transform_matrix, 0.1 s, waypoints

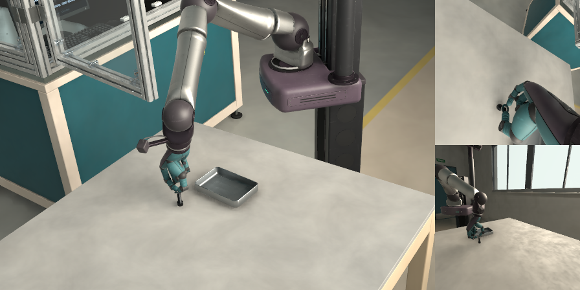R 463 419 36, -20 34 -92, 42 -82 -39, 6, tips 19 31 107, 19 60 108, 6 45 63, -10 43 56, -22 42 51. Camera 477 1683 954, -8 -85 -53, -99 14 -8
matrix: 0.887 0.418 -0.197 0.463 0.461 -0.819 0.340 0.419 -0.020 -0.393 -0.920 0.036; gripper: 0.006; thumb: 0.019 0.031 0.107; index: 0.019 0.060 0.108; middle: 0.006 0.045 0.063; ring: -0.010 0.043 0.056; little: -0.022 0.042 0.051

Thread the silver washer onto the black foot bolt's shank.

matrix: 0.887 0.419 -0.195 0.462 0.462 -0.820 0.337 0.420 -0.019 -0.389 -0.921 0.036; gripper: 0.000; thumb: 0.021 0.041 0.103; index: 0.020 0.051 0.103; ring: -0.011 0.044 0.055; little: -0.021 0.041 0.052
